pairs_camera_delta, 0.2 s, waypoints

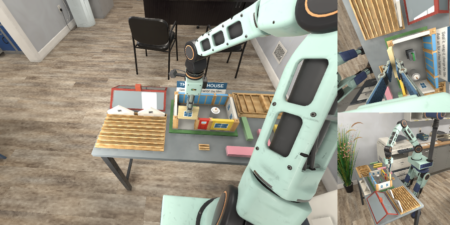R 93 -24 731, 0 63 78, 7 -78 63, 13. Base. Camera 729, 0 -63 -78

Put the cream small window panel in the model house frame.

position x=+0 y=+1 z=+2 grip=-13 | base forward=+0 left=+0 turn_left=+0.0
